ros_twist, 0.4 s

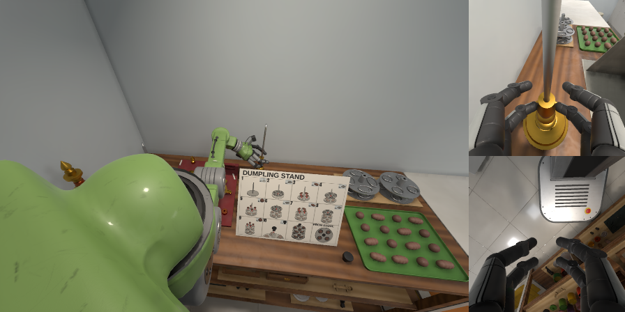R 192 -176 742, 0 0 -100, 0 100 0, 29, tips 18 -23 147, 18 23 146, -18 23 146, -18 -23 147. L 634 491 954, 65 -50 -57, -61 -79 0, 47, tips 19 32 146, 18 -31 147, -18 -22 144, -18 21 143. Base. Head 50 42. Camera 86 65 1591, 48 57 -67, 77 -64 0

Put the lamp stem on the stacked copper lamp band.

right_twist: {linear: {x: 0.000, y: 0.000, z: 0.000}, angular: {x: 0.00, y: 0.00, z: 0.00}}
right_gripper: {position: 0.029}
right_thumb: {thumb_x: 0.000, thumb_y: 0.000, thumb_z: 0.000}
right_index: {index_x: 0.000, index_y: 0.000, index_z: 0.000}
right_middle: {middle_x: 0.000, middle_y: 0.000, middle_z: 0.000}
right_ring: {ring_x: 0.000, ring_y: 0.000, ring_z: 0.000}
left_twist: {linear: {x: -0.108, y: 0.059, z: 0.058}, angular: {x: 0.00, y: 0.00, z: 0.08}}
left_gripper: {position: 0.047}
left_thumb: {thumb_x: 0.000, thumb_y: 0.000, thumb_z: 0.000}
left_index: {index_x: 0.000, index_y: 0.000, index_z: 0.000}
left_middle: {middle_x: 0.000, middle_y: -0.027, middle_z: 0.013}
left_ring: {ring_x: 0.000, ring_y: 0.026, ring_z: 0.014}
cmd_vel: {linear: {x: 0.001, y: 0.000}, angular: {z: 0.002}}
head: {pan: 0.00, tilt: 0.00}
